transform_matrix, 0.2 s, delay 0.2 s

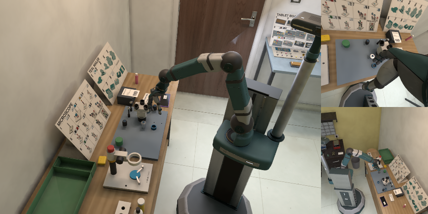R 131 -465 252, 30 32 -90, -36 -83 -42, 76, tips 15 2 124, 24 92 126, 7 92 126. Base. Camera 1155 126 1321, -66 -36 -66, -51 86 4
matrix: 0.883 -0.362 0.299 0.131 -0.450 -0.835 0.318 -0.465 0.135 -0.415 -0.900 0.252; gripper: 0.076; thumb: 0.015 0.002 0.124; index: 0.024 0.092 0.126; middle: 0.007 0.092 0.126
base: 0.000 0.000 0.000

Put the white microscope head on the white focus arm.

matrix: 0.717 -0.565 0.409 0.043 -0.690 -0.662 0.294 -0.540 0.105 -0.492 -0.864 0.272; middle: 0.007 0.093 0.126
